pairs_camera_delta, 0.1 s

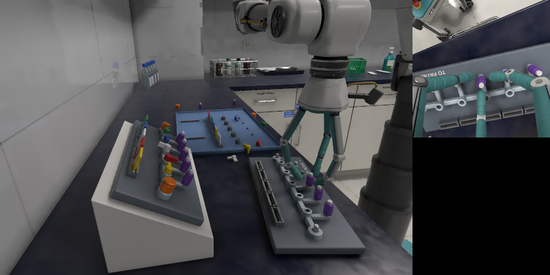R 215 80 518, 2 93 38, -69 28 -66, 28, tips 0 -20 199, 18 10 199, -18 10 199. Base. Camera 326, -2 -92 -38

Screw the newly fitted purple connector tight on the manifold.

position x=+0 y=+0 z=+0 grip=-18 thumb thumb_x=+0 thumb_y=+11 thumb_z=+0 index index_x=-9 index_y=-6 index_z=+0 middle middle_x=+10 middle_y=-6 middle_z=+0 | base forward=+0 left=+0 turn_left=+0.0
